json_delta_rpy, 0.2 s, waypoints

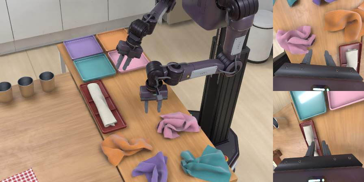R 430 -89 135, 43 0 -91, -89 17 -42, 25. L 406 194 101, -1 1 -100, 95 -31 -1, 42. Base. Camera 1023 1300 1339, -33 -67 -67, -91 42 3

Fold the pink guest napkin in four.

{"right": {"position": {"x": 0.2, "y": 0.1, "z": 0.0}}, "left": {"position": {"x": -18.1, "y": -7.1, "z": -10.6}, "rotation": {"roll": 0.0, "pitch": 0.6, "yaw": -8.0}}, "base": {"forward": -0.1, "left": -0.1, "turn_left": 0.0}}
